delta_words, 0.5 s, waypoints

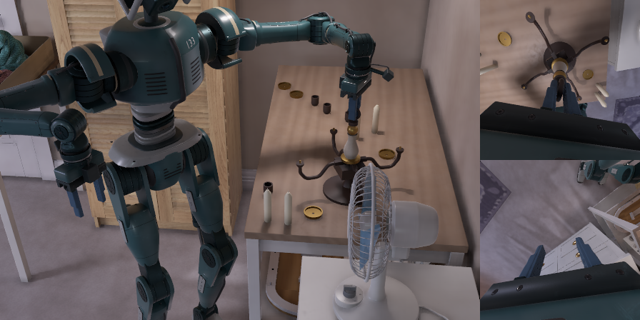R -384 858 1154, 7 100 -6, 58 1 81, 60. L 298 848 1538, 0 100 0, -53 0 -85, 13. Base. Camera 1940, -2 54 84, 100 3 0

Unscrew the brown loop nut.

L up 3 near 1 close 8 B500500500
